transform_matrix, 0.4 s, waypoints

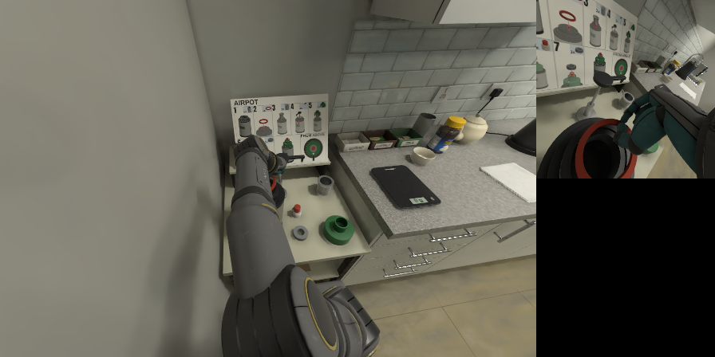R 459 74 1046, 22 11 -97, 47 -88 1, 0, tips 15 29 91, 17 43 92, 5 37 56. Base. Camera 20 149 1480, 70 -9 -71, -13 -99 0
matrix: 0.855 0.471 0.216 0.459 0.459 -0.882 0.108 0.074 0.241 0.007 -0.970 1.046; gripper: 0.000; thumb: 0.015 0.029 0.091; index: 0.017 0.043 0.092; middle: 0.005 0.037 0.056
base: 0.000 0.000 0.000

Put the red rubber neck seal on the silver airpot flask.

matrix: 0.864 0.470 0.180 0.459 0.433 -0.877 0.207 0.075 0.255 -0.101 -0.962 1.038; thumb: 0.016 0.033 0.089; index: 0.017 0.040 0.091
